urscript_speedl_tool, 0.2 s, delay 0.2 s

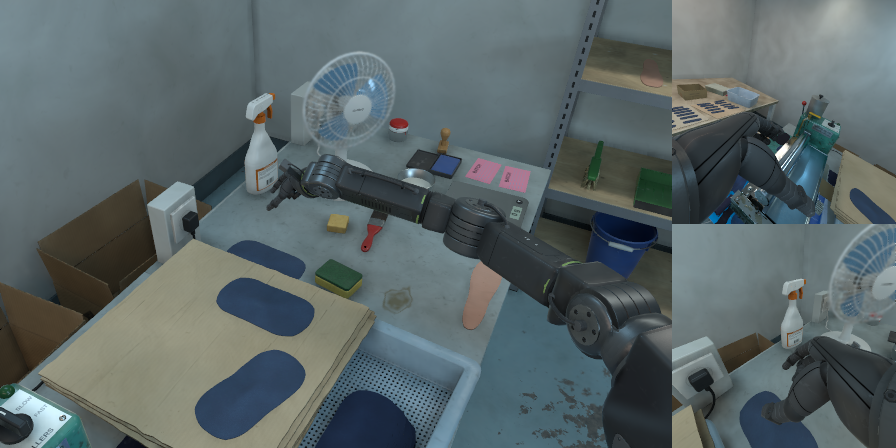R -115 747 1073, -67 75 2, 3 0 100, 34, tips 12 7 104, 13 71 105, 5 37 62, -8 34 55, -18 33 50. L 56 473 146, -36 55 75, 91 1 42, 81, tips 13 10 103, 18 -89 104, 3 -89 105, -11 -90 102, -24 -88 86. Camera 940, 2 60 80, 100 -3 0

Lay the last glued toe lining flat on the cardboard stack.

speedl(in_tool([-0.060, 0.003, 0.065, 0.00, 0.00, 0.00]), a=5) # right
rq_move(147) # right
set_thumb([0.000, 0.000, 0.000]) # right
set_index([0.000, 0.000, 0.000]) # right
set_middle([0.000, 0.000, 0.000]) # right
set_ring([0.000, 0.000, 0.000]) # right
set_little([0.000, 0.000, 0.000]) # right
speedl(in_tool([0.000, 0.000, 0.000, 0.00, 0.00, 0.00]), a=5) # left
rq_move(0) # left
set_thumb([0.000, 0.000, 0.000]) # left
set_index([0.000, 0.000, 0.000]) # left
set_middle([0.000, 0.000, 0.000]) # left
set_ring([0.000, 0.000, 0.000]) # left
set_little([0.000, 0.000, 0.000]) # left
